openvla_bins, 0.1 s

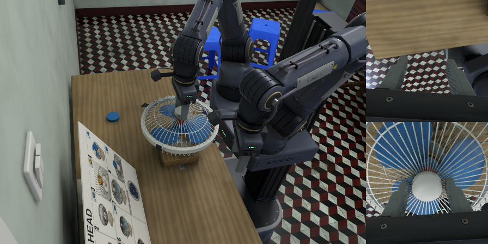R -6 -38 1000, -8 71 70, -27 -69 67, 51. L 142 92 794, -9 71 70, -2 -70 71, 55. Base. Camera 1678, 9 -71 -70

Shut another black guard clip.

128 128 128 128 128 128 128 128 128 128 128 128 128 128 128 128 128
